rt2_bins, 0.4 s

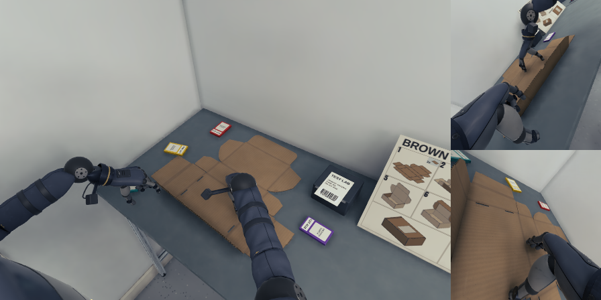R 607 28 865, 3 1 -100, 78 63 3, 96, tips 16 -11 122, 21 106 124, 4 106 125, -13 107 122, -28 104 102. L 448 267 935, 11 -9 -99, -74 66 -15, 49, tips 15 -3 124, 15 -90 125, 7 -44 74, -10 -40 66, -22 -39 59. Base. Camera 112 -276 1655, 61 39 -69, 47 -88 -9

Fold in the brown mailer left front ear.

0 128 128 128 128 128 128 26 128 128 128 128 128 128 128 129 128 128 128 128 128 128 128 132 154 104 127 128 122 125 128 128 128 128 128 128 128 128 128 128 128 128 128 128 128 128 128 128
